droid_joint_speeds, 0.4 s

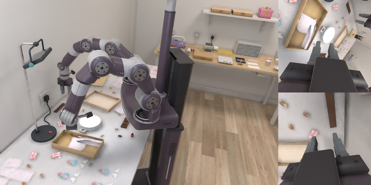R joints 29 57 24 59 0 41 -92, 497 -432 113, 0 0 -100, 89 -46 0, 45. L joints 7 25 37 95 62 51 -60, 420 77 227, 0 -69 -72, 0 -72 69, 24. Torso joints 755. Base. Camera 328 1049 986, -21 -84 -51, -98 21 7

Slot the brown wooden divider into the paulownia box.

[0.00, 0.06, -0.02, -0.05, 0.00, 0.02, 0.00, 0.49, 0.00, 0.00, 0.00, 0.00, 0.00, 0.00, 0.00, 0.74, 0.000, -0.001, 0.000, 0.001]
